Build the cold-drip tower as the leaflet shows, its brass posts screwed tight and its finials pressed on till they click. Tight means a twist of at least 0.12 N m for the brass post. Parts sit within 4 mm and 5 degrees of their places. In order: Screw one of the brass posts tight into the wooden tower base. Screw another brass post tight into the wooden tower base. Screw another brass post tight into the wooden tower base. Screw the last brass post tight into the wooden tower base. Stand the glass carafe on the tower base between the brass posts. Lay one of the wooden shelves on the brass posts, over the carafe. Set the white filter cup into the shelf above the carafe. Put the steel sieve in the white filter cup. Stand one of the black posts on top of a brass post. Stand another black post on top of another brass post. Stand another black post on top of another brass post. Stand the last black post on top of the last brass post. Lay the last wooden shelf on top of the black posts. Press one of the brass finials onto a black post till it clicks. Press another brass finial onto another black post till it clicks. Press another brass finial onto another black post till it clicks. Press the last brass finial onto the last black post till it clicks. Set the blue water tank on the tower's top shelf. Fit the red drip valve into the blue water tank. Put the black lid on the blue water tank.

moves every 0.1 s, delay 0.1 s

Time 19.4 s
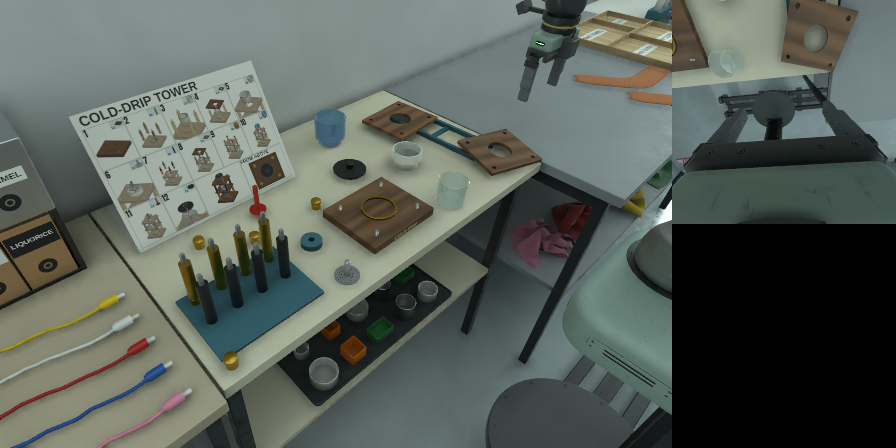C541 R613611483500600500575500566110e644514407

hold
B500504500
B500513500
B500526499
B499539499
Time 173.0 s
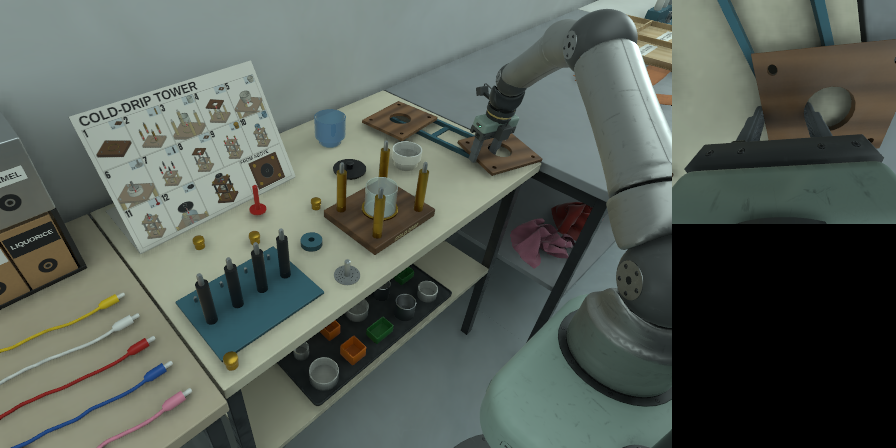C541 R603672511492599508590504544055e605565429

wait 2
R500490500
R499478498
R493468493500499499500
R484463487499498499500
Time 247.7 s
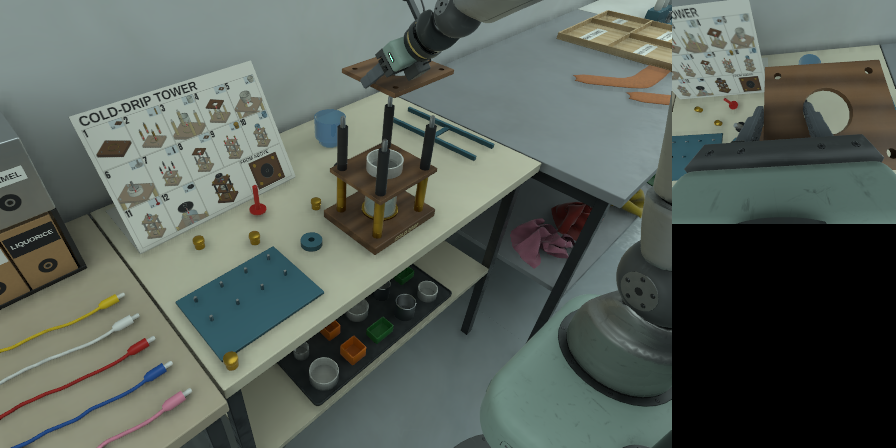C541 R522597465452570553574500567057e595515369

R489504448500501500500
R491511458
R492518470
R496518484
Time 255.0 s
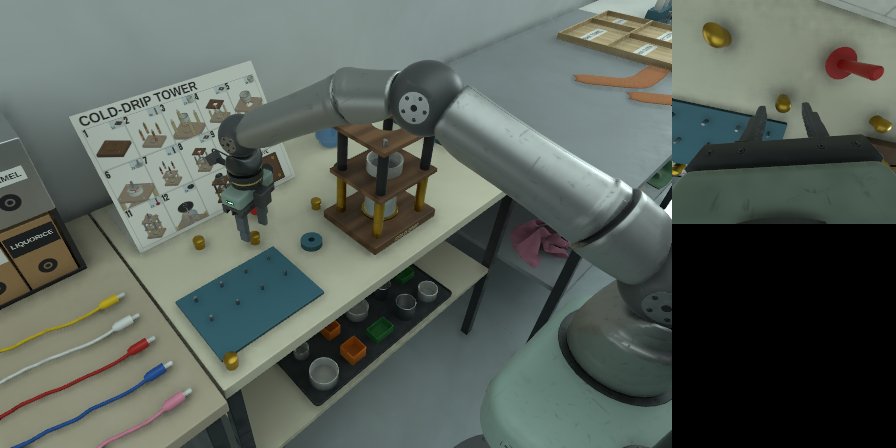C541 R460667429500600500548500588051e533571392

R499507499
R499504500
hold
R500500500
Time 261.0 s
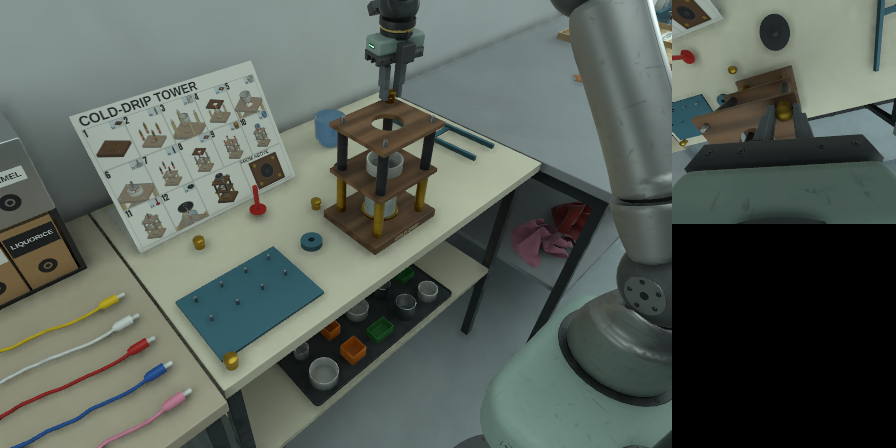C541 R532610473499600501585500552024e577533397

hold
hold
hold
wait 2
R500500501500500500515
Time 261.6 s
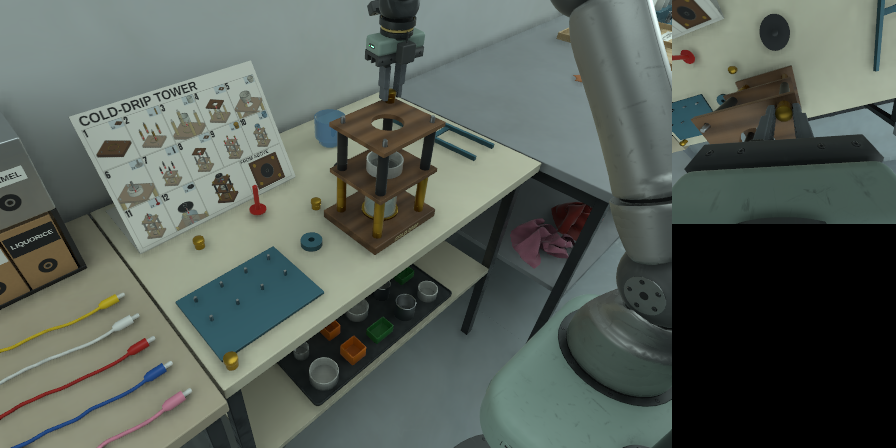C541 R532610473500600501585500552024e577533397

hold
hold
hold
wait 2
R500487499
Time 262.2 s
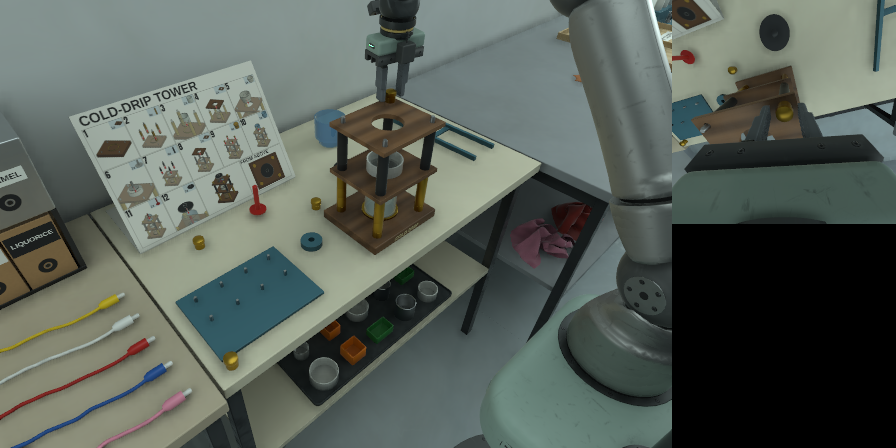C541 R532610473500600501585500552039e577533397

R497473498
R486468492500498500500
R473473487501496501500
R463483483502494502500
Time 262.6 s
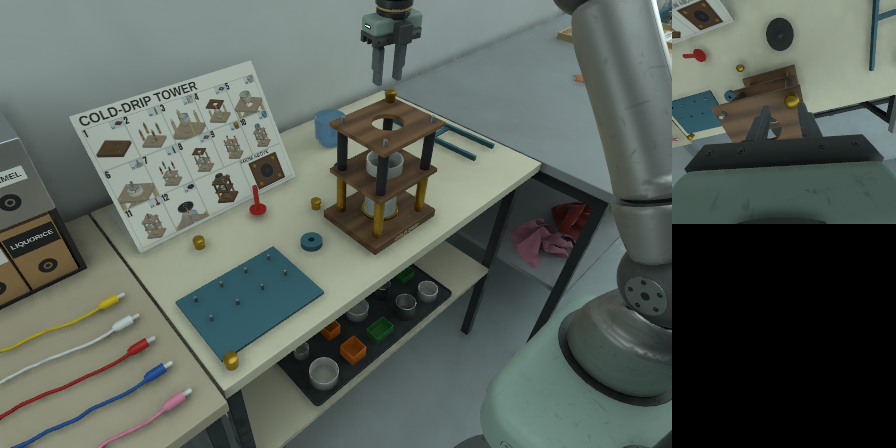C541 R527599471499600501584500554039e577532395

R457493480502493502511
R453503478502493502500
R452508477503493503500
R452514477503493503500
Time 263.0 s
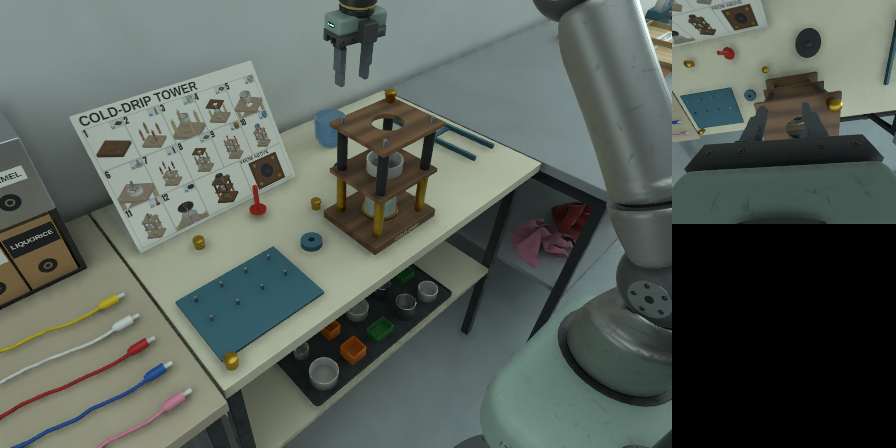C541 R508597462496600504578501562050e571533392

R454519477502493503500
R456524479502493503500
R459526479502494502500
R460529480502494502500
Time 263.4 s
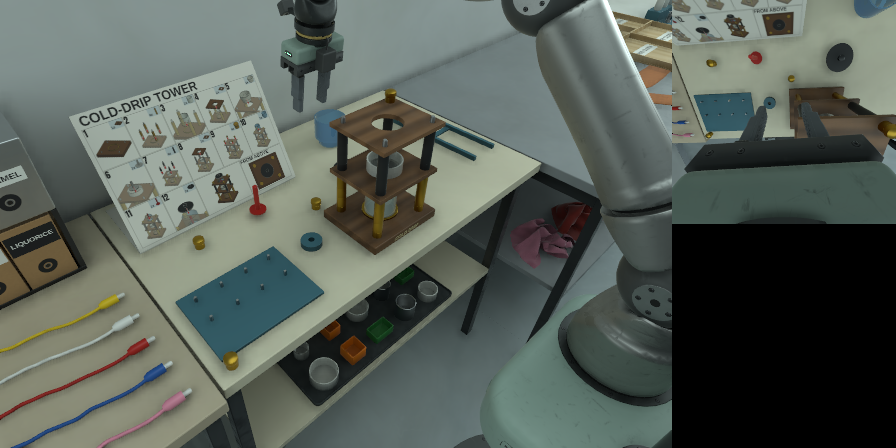C541 R488606452491599507571501570050e562536390

R460532480502494503500
R462534479502494503500
R463534479502494502500
R463534479502494502500
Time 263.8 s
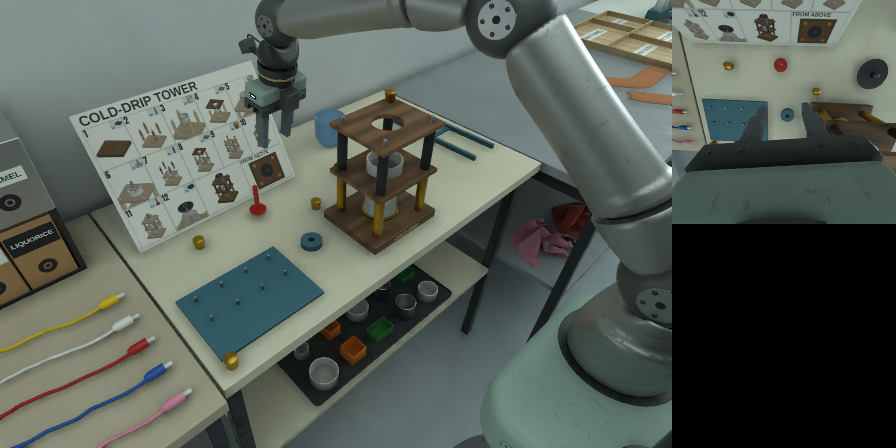C541 R470620443487599509564502577050e553542389

R463534480502494502500
R464533480502495503500
R465534480503495503500
R465534482503494502500
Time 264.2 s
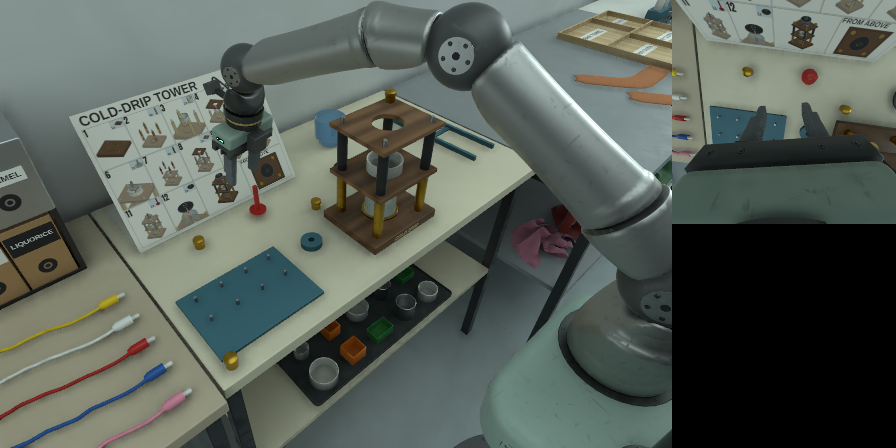C541 R454635434483598511558501582050e542552387

R464535484502494502500
R466537485501495502500
R470537486502496502500
R476535490502497502500
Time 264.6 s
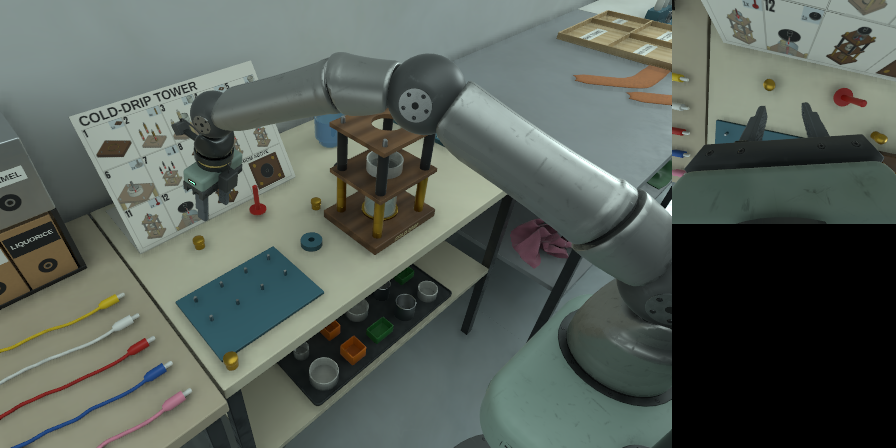C541 R439651426480597512551500586050e531566385

R481530495501498502500
R488520499
R494511499
R498504500
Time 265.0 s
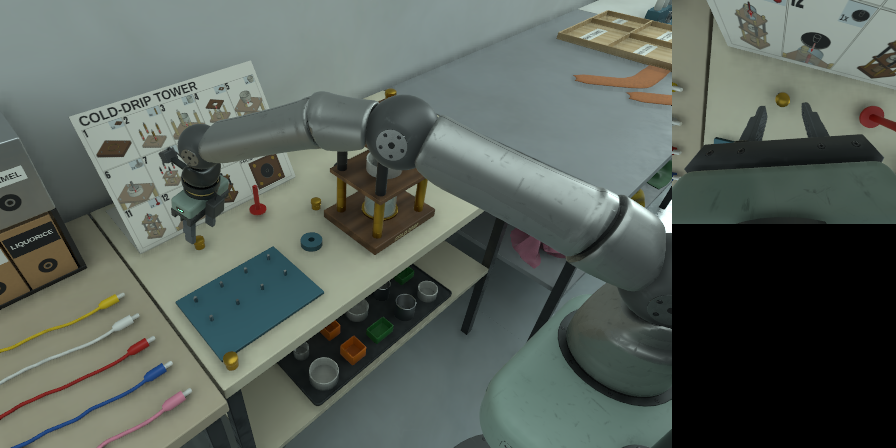C541 R432663424478597513548500587050e525579384

R499502501
hold
hold
R496511502500499500500
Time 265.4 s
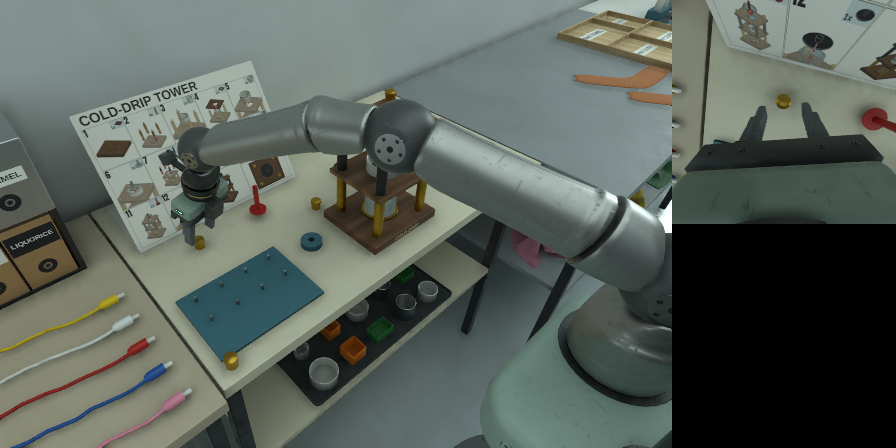C541 R431664424478597513549500587050e524581384

R493521504
R494521503
R496511502
R498506501
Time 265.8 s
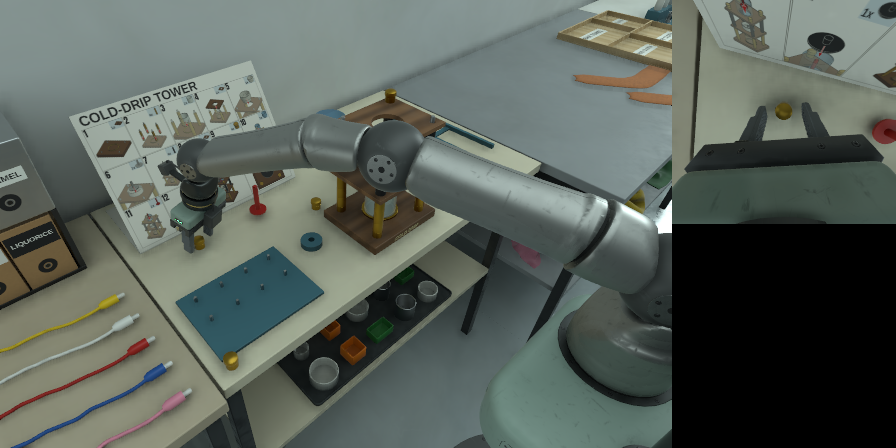C541 R429671426478597512548500588050e523589385

R499504500
hold
hold
R500500501500500500463
hold
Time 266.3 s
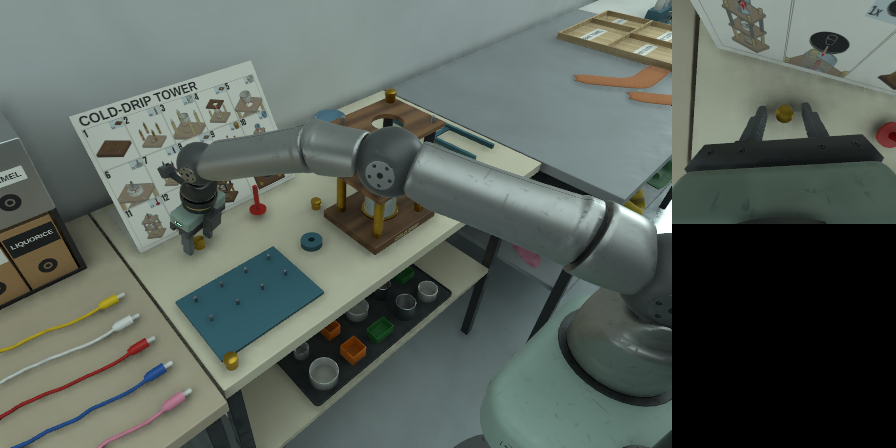C541 R429672426478597512548500588050e522591384

R500500500
hold
hold
hold
R501488501
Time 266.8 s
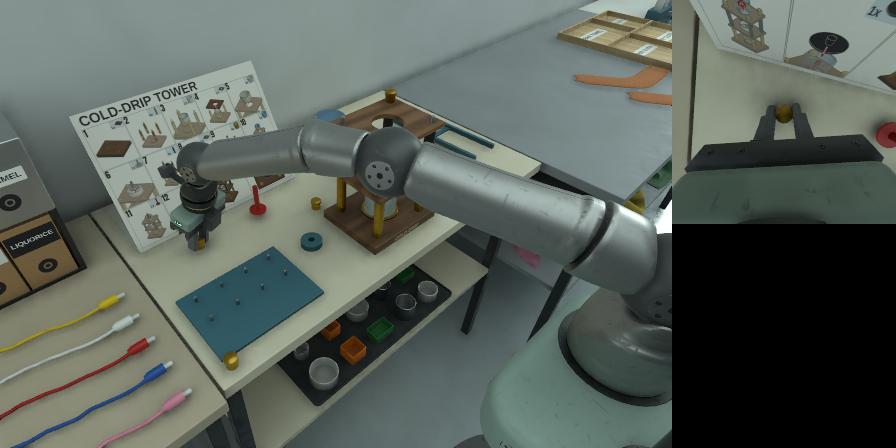C541 R429672426478597512548500588024e522592384

R503475502
R511465505500502500500
R520461508500503500500
R530460510500504500500
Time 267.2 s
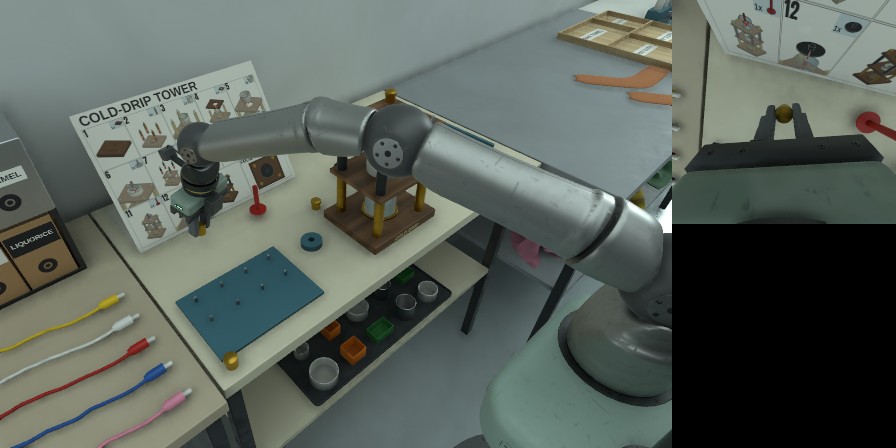C541 R432660427478597513549500587024e524583385

R536464511500505500500
R539466512500505499500
R540466513499505499500
R541466514499505499500
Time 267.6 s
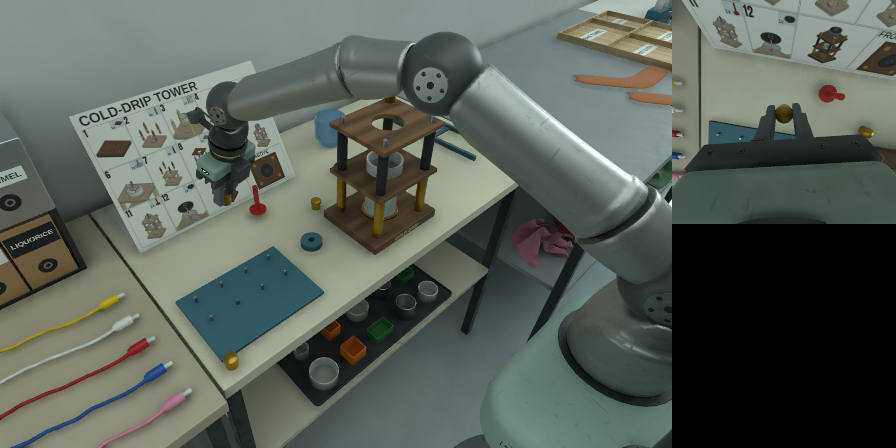C541 R448644432478596515555500583024e535560386

R542466515500505499500
R541464517500506500500
R540463518500506500500
R541464517500505499500
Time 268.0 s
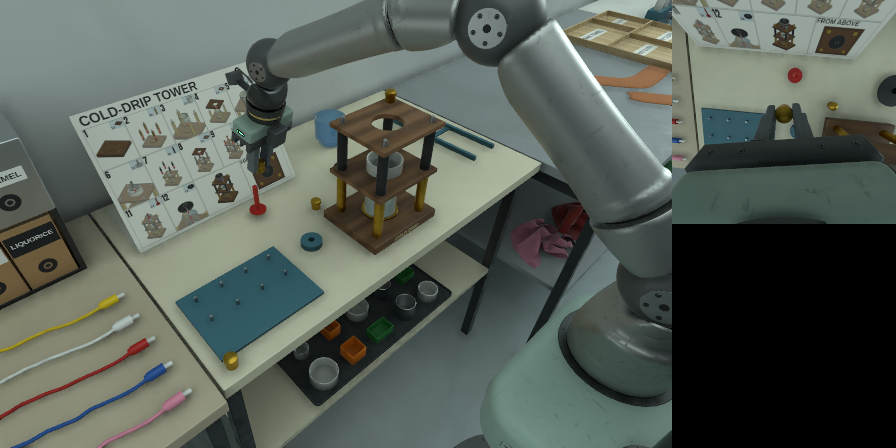C541 R466629440479596517562500578024e549543385

R541465515499505499500
R541465513499505500500
R541466512500505500500
R541467511500506499500
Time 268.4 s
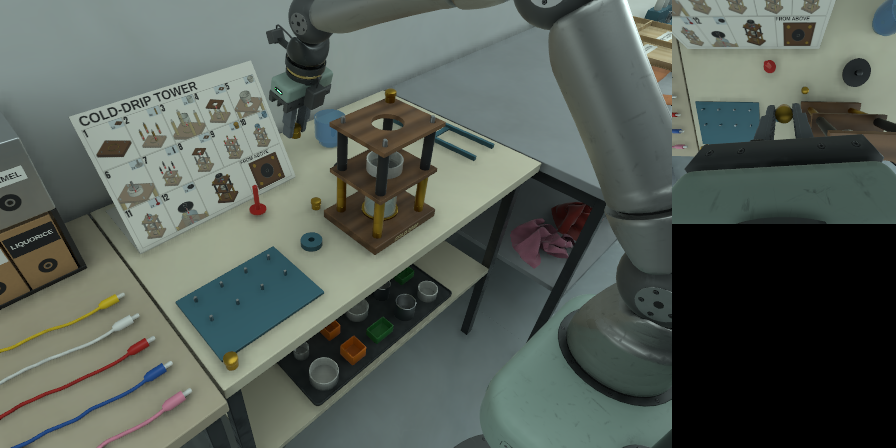C541 R485613446481597518568500573024e563532383

R540470512500506499500
R537480511500505500500
R532492509500504500500
R518502505
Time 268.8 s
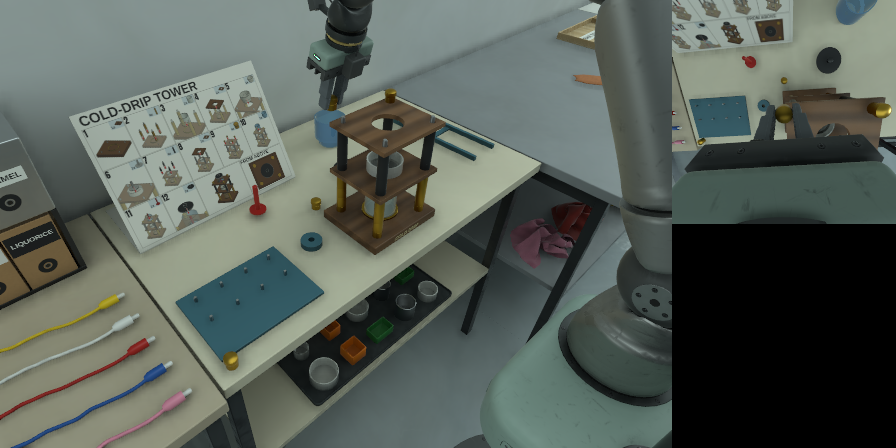C541 R502602451482597519574500567024e574524379

R506507501
R501507500
hold
R500501500
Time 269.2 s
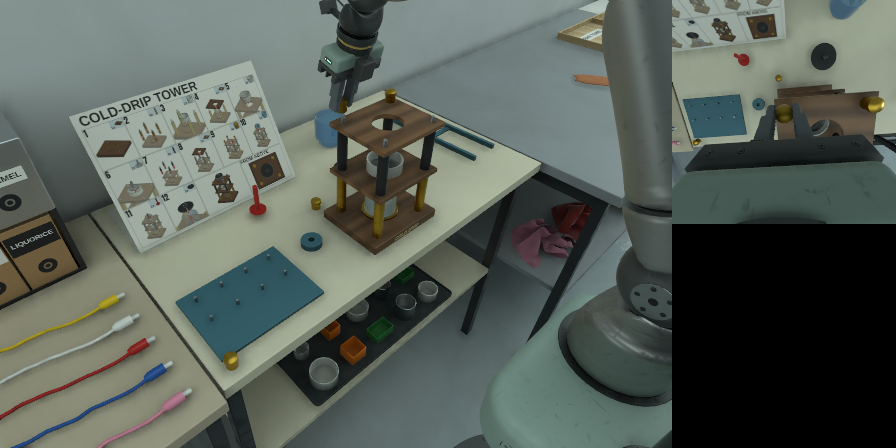C541 R505604452483597520575500567024e576523378

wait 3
R500501500
R501504500
R502505499
R502505499
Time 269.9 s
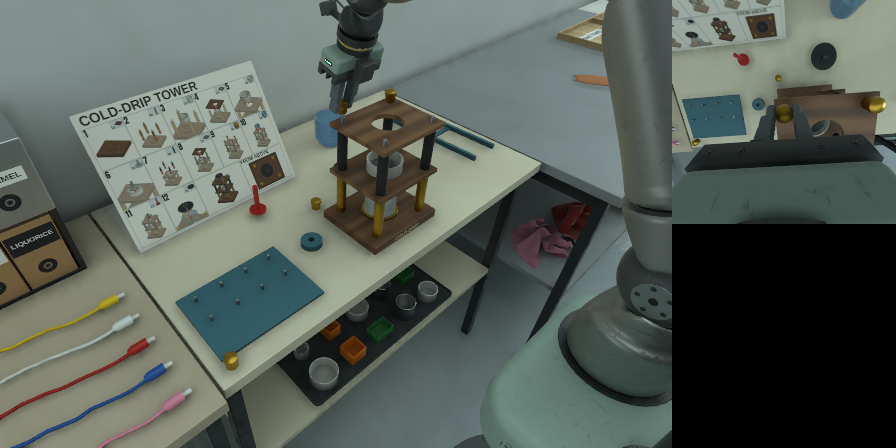C541 R505605452483597520575500567024e576523378

R502504499
R501503500
R501501500
R501502499
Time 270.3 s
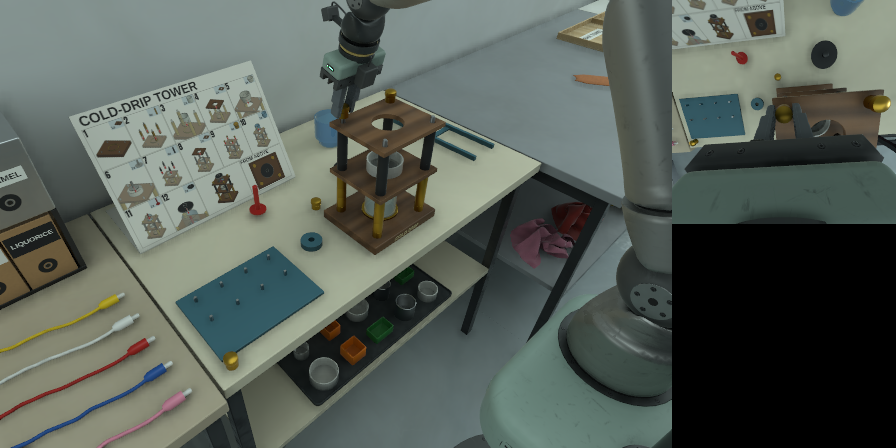C541 R506607451483597520575500567024e576523378

R500502499
R500502500
R500503501
R500504501
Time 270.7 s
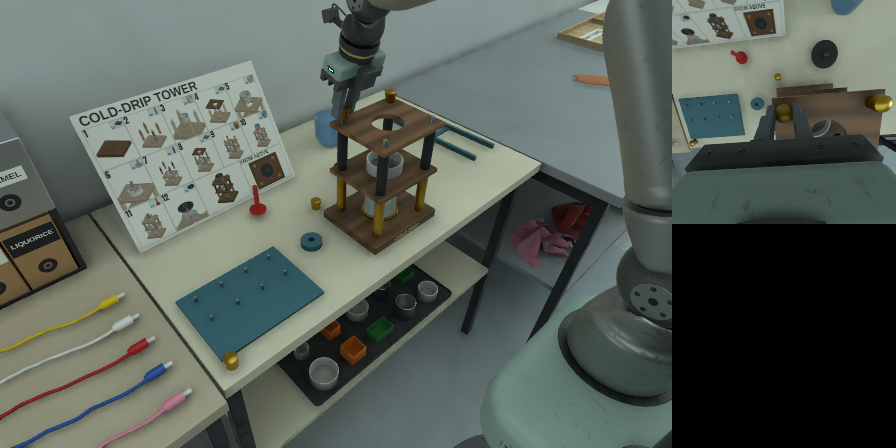C541 R506608451483597520575500567024e576523378

R500504500
R500504500
R500505500
R501506499
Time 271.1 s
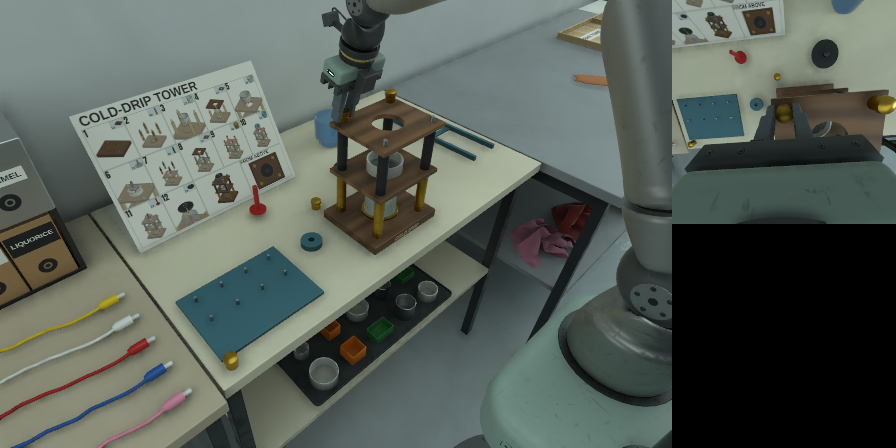C541 R506610451483597520575500567024e576524379

R500500500
hold
hold
hold
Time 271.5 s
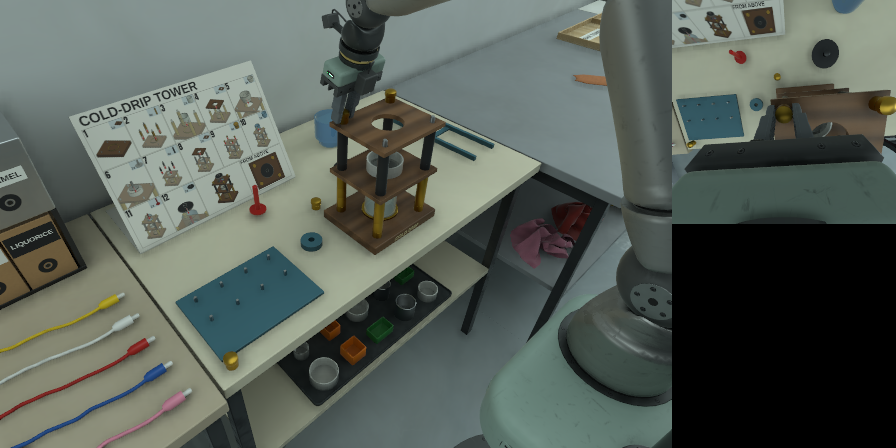C541 R506610451483597519575500567024e576524379

hold
hold
R500500500500500500516
hold
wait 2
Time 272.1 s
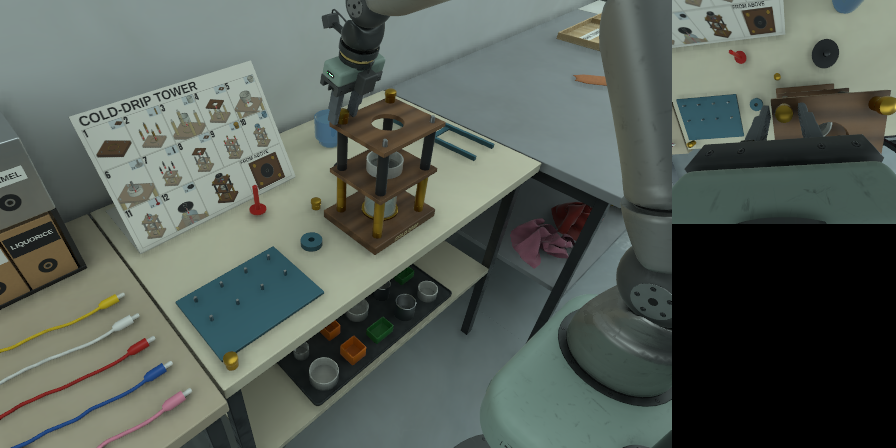C541 R506610451483597519575500567040e576524379

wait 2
R503488497
R504477492
R499478479499501500500
R491490467498502499500
